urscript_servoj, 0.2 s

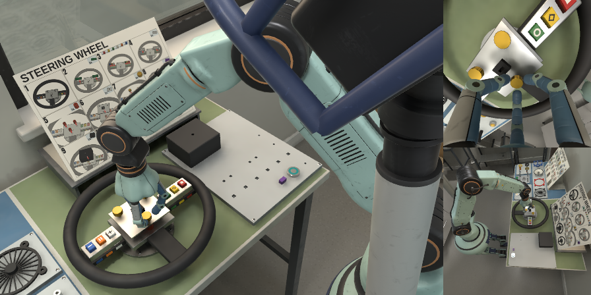R joints -23 26 98 -5 48 -163, 455 197 94, 0 0 -100, -99 -15 0, 28, tips 0 -22 146, 19 11 147, -19 11 147. Torso joints 255. Base. Camera -84 494 823, 51 -53 -68, -75 -66 -5
servoj([-0.3986, 0.4624, 1.7073, -0.0809, 0.8315, -2.8443])
rq_move(205)
set_thumb([0.000, -0.022, 0.146])
set_index([0.019, 0.011, 0.147])
set_middle([-0.019, 0.011, 0.147])
set_torso([0.255])
set_base([0.000, 0.000, 0.0000])

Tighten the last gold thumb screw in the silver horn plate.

servoj([-0.3984, 0.4646, 1.7099, -0.0813, 0.8254, -2.8406])
set_middle([-0.019, 0.010, 0.147])
